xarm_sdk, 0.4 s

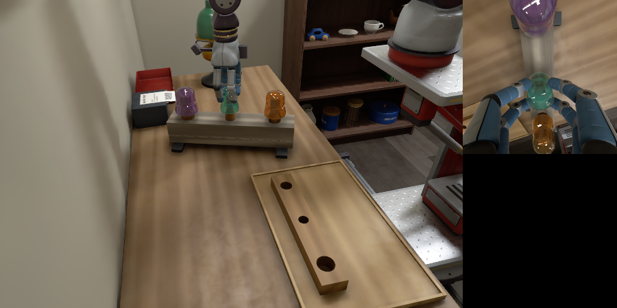R 744 -37 160, 0 0 -100, -40 -92 0, 25, tips 19 -20 146, 18 21 147, -18 22 146, -18 -21 146. Base. Camera 896 782 566, -15 -79 -59, -98 21 -5
arm.set_servo_cartesian([744.0, -36.7, 159.6, 179.8, 0.1, -23.6])
arm.set_gripper_position(171)
arm.move_thumb(18.9, -20.5, 146.3)
arm.move_index(18.4, 20.9, 146.5)
arm.move_middle(-18.4, 21.7, 146.3)
arm.move_ring(-18.4, -21.1, 146.2)
base.move(0.0, 0.0, 0.0)

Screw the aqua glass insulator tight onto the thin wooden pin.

arm.set_servo_cartesian([744.0, -36.7, 159.6, 179.9, 0.1, 12.5])
arm.set_gripper_position(294)
arm.move_thumb(18.9, -31.4, 146.3)
arm.move_index(18.4, 31.2, 145.8)
arm.move_middle(-18.4, 31.3, 146.3)
arm.move_ring(-18.4, -28.5, 146.2)
base.move(0.0, -0.1, 0.0)
